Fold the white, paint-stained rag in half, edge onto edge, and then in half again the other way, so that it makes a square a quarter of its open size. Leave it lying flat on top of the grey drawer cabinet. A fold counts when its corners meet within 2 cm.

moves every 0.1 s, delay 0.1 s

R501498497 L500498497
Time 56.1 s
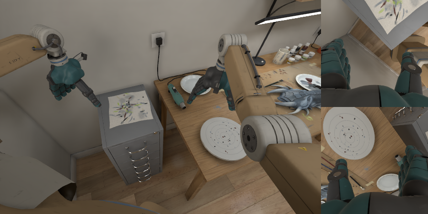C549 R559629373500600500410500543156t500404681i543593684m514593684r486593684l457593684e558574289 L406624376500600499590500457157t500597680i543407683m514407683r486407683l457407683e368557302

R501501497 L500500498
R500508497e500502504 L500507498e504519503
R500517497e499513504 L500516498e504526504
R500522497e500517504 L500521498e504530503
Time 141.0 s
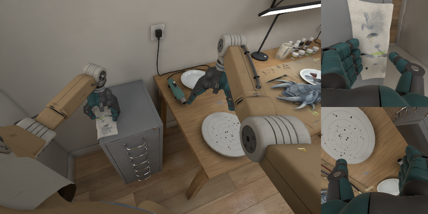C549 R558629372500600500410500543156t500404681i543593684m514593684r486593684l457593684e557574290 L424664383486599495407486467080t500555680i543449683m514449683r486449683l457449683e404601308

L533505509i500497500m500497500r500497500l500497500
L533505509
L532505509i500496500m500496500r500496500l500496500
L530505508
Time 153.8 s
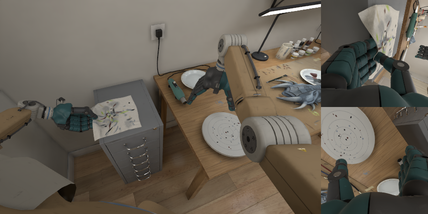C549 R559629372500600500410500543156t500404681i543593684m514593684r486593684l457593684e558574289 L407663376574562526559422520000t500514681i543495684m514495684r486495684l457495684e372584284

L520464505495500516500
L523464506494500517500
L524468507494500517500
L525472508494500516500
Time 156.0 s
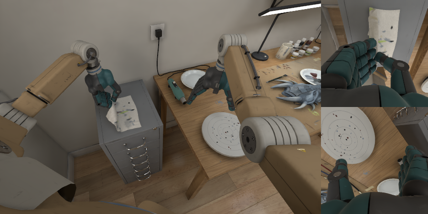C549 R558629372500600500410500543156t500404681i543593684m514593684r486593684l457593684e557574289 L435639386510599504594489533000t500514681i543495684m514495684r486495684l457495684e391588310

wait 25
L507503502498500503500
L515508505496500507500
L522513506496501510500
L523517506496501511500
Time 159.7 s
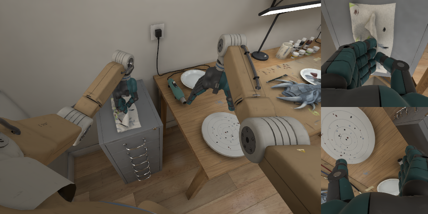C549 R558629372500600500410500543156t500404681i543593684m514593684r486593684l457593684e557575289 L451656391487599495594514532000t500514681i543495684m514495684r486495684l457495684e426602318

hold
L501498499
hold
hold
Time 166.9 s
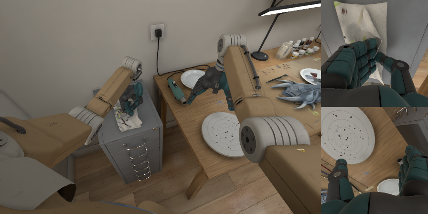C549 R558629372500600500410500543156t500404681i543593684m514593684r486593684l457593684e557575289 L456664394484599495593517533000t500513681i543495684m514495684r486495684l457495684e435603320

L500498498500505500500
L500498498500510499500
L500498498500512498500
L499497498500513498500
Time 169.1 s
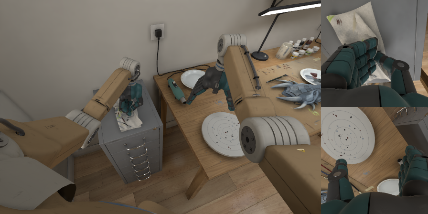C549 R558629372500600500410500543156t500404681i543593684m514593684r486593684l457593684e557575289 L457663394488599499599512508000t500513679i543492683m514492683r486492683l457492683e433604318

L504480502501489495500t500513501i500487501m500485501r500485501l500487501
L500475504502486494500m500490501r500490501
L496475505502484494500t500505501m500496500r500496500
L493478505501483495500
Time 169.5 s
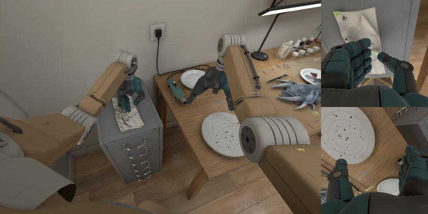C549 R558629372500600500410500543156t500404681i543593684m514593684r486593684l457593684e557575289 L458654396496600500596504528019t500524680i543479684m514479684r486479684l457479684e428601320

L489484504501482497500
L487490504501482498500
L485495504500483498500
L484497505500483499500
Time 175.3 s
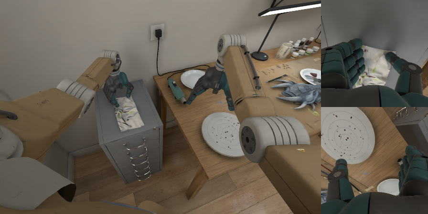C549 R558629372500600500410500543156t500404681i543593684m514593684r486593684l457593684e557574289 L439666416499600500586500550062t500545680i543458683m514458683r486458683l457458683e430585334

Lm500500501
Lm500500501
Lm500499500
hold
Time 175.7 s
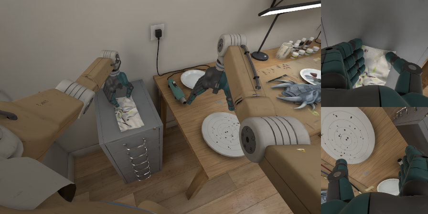C549 R558629372500600500410500543156t500404681i543593684m514593684r486593684l457593684e557575289 L439666416500600501587500550063t500546681i543458683m514458683r486458683l457458683e430586333

hold
Li500488500m500488500r500488500l500488500
hold
hold
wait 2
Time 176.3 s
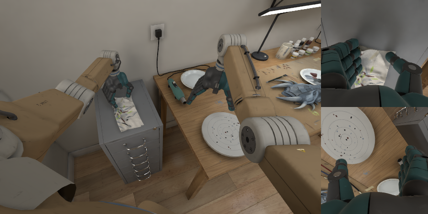C549 R558629372500600500410500543156t500404681i543593684m514593684r486593684l457593684e557575289 L439666416500600501587499550074t500546681i543447683m514447683r486447683l457447683e429586333

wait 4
L500493496
L501485497
L501485498
hold
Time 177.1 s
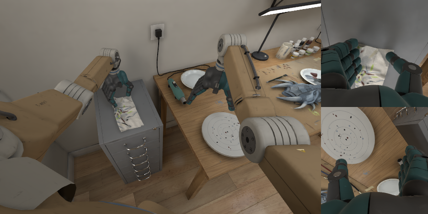C549 R558629372500600500410500543156t500404681i543593684m514593684r486593684l457593684e557575288 L439663416500600500587500550075t500547681i543446683m514446683r486446683l457446683e428586332

L501497496500500500500
hold
R500498497
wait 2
L500488496501495500500t500498499i500501500m500501500r500501500l500501500
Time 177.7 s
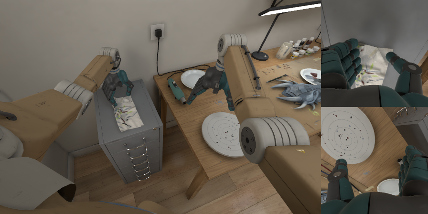C549 R558629372500600500410500543156t500404681i543593684m514593684r486593684l457593684e557575288 L439663415500600500587500550076t500547681i543446683m514446683r486446683l457446683e428586332

L500480494501490500500t500493499i500507500m500507500r500507500l500507500
L500482490501486500500t500488499i500512500m500512500r500512500l500512500
L501489486500484499500t500488500i500512500m500512500r500512500l500512500
L502495483500484499500t500488500i500512500m500512500r500512500l500512500
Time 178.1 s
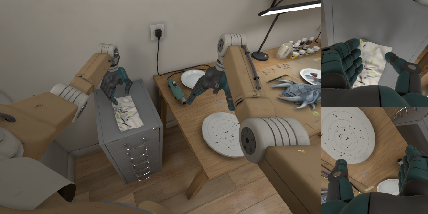C549 R558629372500600500410500543156t500404681i543593684m514593684r486593684l457593684e557575288 L439657413499600502577500564061t500541680i543454683m514454683r486454683l457454683e423589329

L502497482500484499500t500488500i500512500m500512500r500512500l500512500
L502498482500485499500t500488500i500512500m500512500r500512500l500512500
L502498483500486499500t500490500i500512500m500512500r500512500l500512500
L502501485500489499500t500495500i500512500m500512500r500512500l500512500
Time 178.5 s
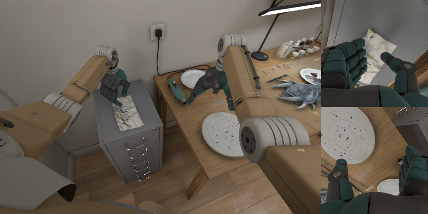C549 R558629372500600500410500543156t500404681i543593684m514593684r486593684l457593684e557575289 L440656406500600502560498580034t500528680i543469684m514469684r486469684l457469684e417594323

L502504489500492499500t500499500i500501500m500501500r500501500l500501500
L501502493499495500500t500492498i500502499m500502499r500502499l500502499
Lt500498500i500503500m500503500r500503500l500503500
hold
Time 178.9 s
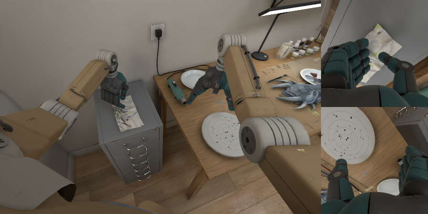C549 R558629372500600500410500543156t500404681i543593684m514593684r486593684l457593684e557575289 L440658403500600502551498586023t500523680i543475683m514475683r486475683l457475683e416596321

Li500504500m500504500r500504500l500504500
L500500499t500495499i500501500m500501500r500501500l500501500
L500508501t500500501i500502500m500502500r500502500l500502500
L501515503501501499500t500495498
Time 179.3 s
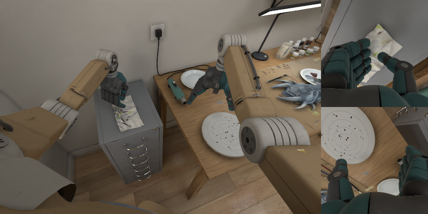C549 R558629372500600500410500543156t500404681i543593684m514593684r486593684l457593684e557575289 L440659403500600501551499586017t500521680i543479683m514479683r486479683l457479683e417596321

L501515502t500502500
L501511500i500501500m500501500r500501500l500501500
L500506498
L500503498
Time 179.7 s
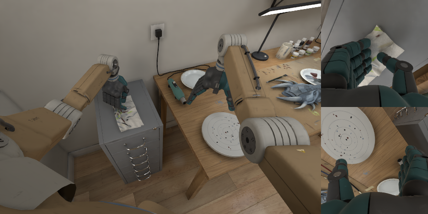C549 R558629372500600500410500543156t500404681i543593684m514593684r486593684l457593684e557575288 L441666404501600502552498586016t500521680i543480683m514480683r486480683l457480683e419597321

hold
L500501498t500501501
hold
hold
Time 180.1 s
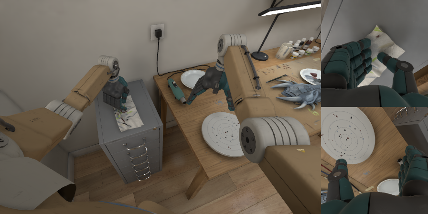C549 R558629372500600500410500543156t500404681i543593684m514593684r486593684l457593684e557575289 L440666404501600502552497586016t500522680i543481683m514481683r486481683l457481683e419597322

Lt500513500
Lt500520503
Lt500525504
Lt500525503
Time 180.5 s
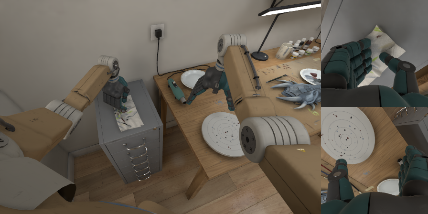C549 R558629372500600500410500543156t500404681i543593684m514593684r486593684l457593684e557574289 L440666405501600503552497586027t500533681i543481683m514481683r486481683l457481683e419597322

Lt500526502
Lt500526500
Lt500526499
Lt500524498
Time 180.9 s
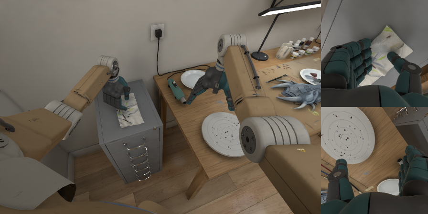C549 R558629372500600500410500543156t500404681i543593684m514593684r486593684l457593684e557574289 L440666405502600503552496586052t500558683i543481683m514481683r486481683l457481683e419597321

Lt500520499
Lt500515499
Lt500513499
Lt500512499
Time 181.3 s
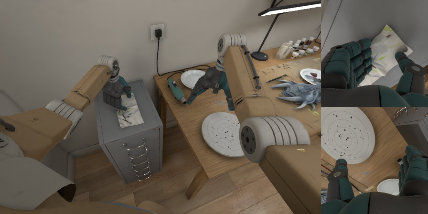C549 R558629372500600500410500543156t500404681i543593684m514593684r486593684l457593684e557575289 L440666404501600502552497586071t500578682i543481683m514481683r486481683l457481683e419597322

Lt500511499
Lt500507499
Lt500504499
hold
L500500497500500500500t500500502
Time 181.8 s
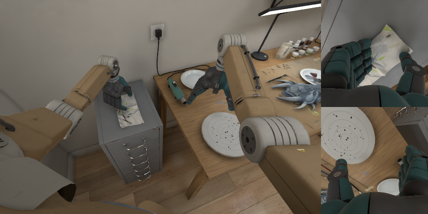C549 R558629372500600500410500543156t500404681i543593684m514593684r486593684l457593684e557575289 L440666404501600502552498586081t500588681i543481683m514481683r486481683l457481683e419596322

Lt500503501
Lt500504501
Lt500507499
Lt500509497
Lt500512495
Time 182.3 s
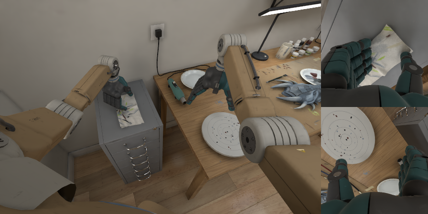C549 R558629372500600500410500543156t500404681i543593684m514593684r486593684l457593684e557575289 L440666404501600502552498586087t500594681i543481683m514481683r486481683l457481683e419596322

Lt500513494
Lt500511494
hold
hold
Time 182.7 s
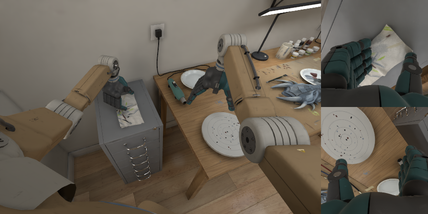C549 R558629372500600500410500543156t500404681i543593684m514593684r486593684l457593684e557575289 L440666404501600502552498586099t500606675i543481683m514481683r486481683l457481683e419596322

hold
hold
L499490498
L499481498
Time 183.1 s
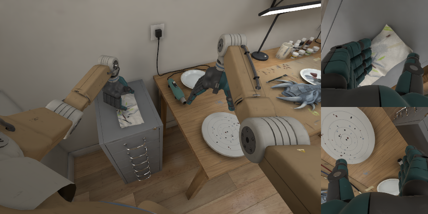C549 R558629372500600500410500543156t500404681i543593684m514593684r486593684l457593684e557575289 L440665404501600502552498586102t500608674i543481683m514481683r486481683l457481683e419596321

L500483499
L500493498
hold
hold
L501497498
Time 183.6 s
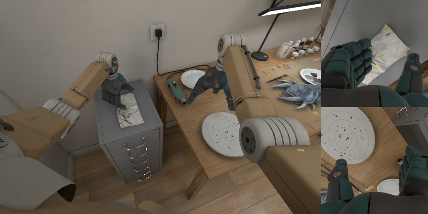C549 R558629372500600500410500543156t500404681i543593684m514593684r486593684l457593684e557575289 L440661404501600502552498586102t500609674i543481683m514481683r486481683l457481683e418595322

hold
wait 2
L502489497500506500500t500484506i500475500m500475500r500475500l500475500
L504480494500512500500t500478506
L509480486500516501500t500479505
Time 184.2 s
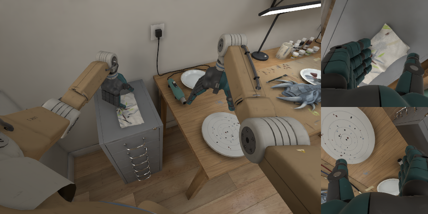C549 R558629372500600500410500543156t500404681i543593684m514593684r486593684l457593684e557575288 L441658403502600502557498582108t500602677i543469684m514469684r486469684l457469684e416595321

L513488478500517501500t500484502
L515493474500518500500t500487501
L516495473499518500500t500488500
L517498471499518500500t500489500
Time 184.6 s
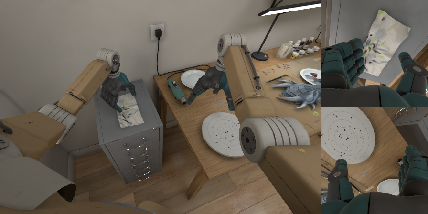C549 R558629372500600500410500543156t500404681i543593684m514593684r486593684l457593684e557575289 L446654395501600502577498564100t500582681i543456683m514456683r486456683l457456683e414600316

L518499470499518500500t500489499
L519499470499518500500t500489499
L519500471499518500500t500489500
L517500472499517500500t500488500
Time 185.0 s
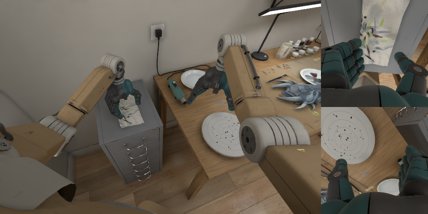C549 R558629372500600500410500543156t500404681i543593684m514593684r486593684l457593684e557575289 L454654382501600502591499541088t500569680i543456683m514456683r486456683l457456683e415606308

L516500474499516500500t500488500
L513504479499513500500t500488500
R500498497 L509509485499508500500t500488500
L505506492499504500500t500494500
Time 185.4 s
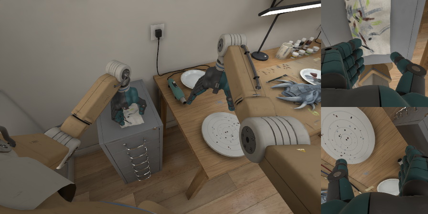C549 R558629372500600500410500543156t500404681i543593684m514593684r486593684l457593684e557575289 L460657372501600501598499519074t500556680i543456683m514456683r486456683l457456683e418612302

Lt500495500i500503500m500503500r500503500l500503500
Lt500498500i500500501m500500501r500500501l500500501
Lt500495500i500499500m500499500r500499500l500499500
L500499498t500497500i500500499m500500499r500500499l500500499
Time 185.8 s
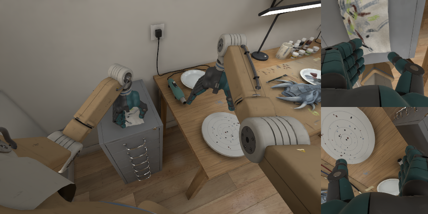C549 R558629372500600500410500543156t500404681i543593684m514593684r486593684l457593684e557575289 L460657371501600500598499518070t500552680i543457684m514457684r486457684l457457684e419612302

L501505499t500489499i500504499m500504499r500504499l500504499
L501512500t500498500i500499500m500499500r500499500l500499500
L501517501t500499500i500499501m500499501r500499501l500499501
L501518501
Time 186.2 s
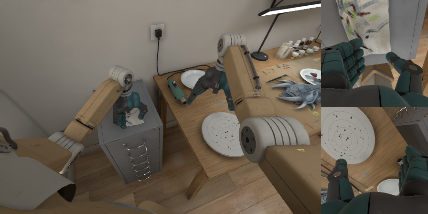C549 R558629372500600500410500543156t500404681i543593684m514593684r486593684l457593684e557575289 L460661372501600500598499518064t500546680i543457683m514457683r486457683l457457683e420613301

L501513499i500499500m500499500r500499500l500499500
L500507498
hold
hold
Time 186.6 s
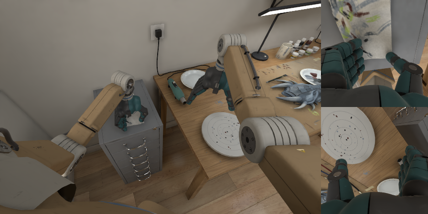C549 R558629372500600500410500543156t500404681i543593684m514593684r486593684l457593684e557575289 L461666372500600500598500518065t500547680i543456683m514456683r486456683l457456683e422614300

hold
L500503498500499500500
hold
L500502498500500500500
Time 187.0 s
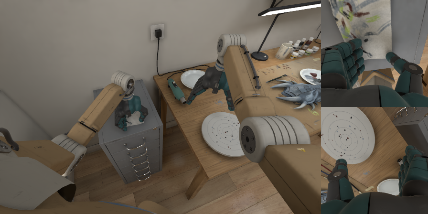C549 R558629372500600500410500543156t500404681i543593684m514593684r486593684l457593684e557574290 L461666373500600500598500518065t500547680i543456683m514456683r486456683l457456683e422614301

L500501498
hold
hold
Li500499501r500499501
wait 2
L500502498
Lt500501501
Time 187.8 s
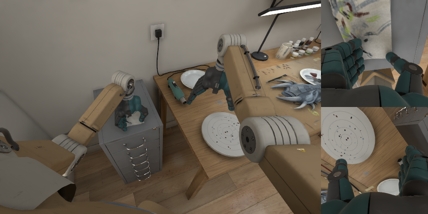C549 R558629372500600500410500543156t500404681i543593684m514593684r486593684l457593684e557574290 L461666373500600500598500518066t500547681i543456684m514456684r486456684l457456684e422614301

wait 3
L500502498500500501500t500502500
L500501498
hold
Li500501500
hold
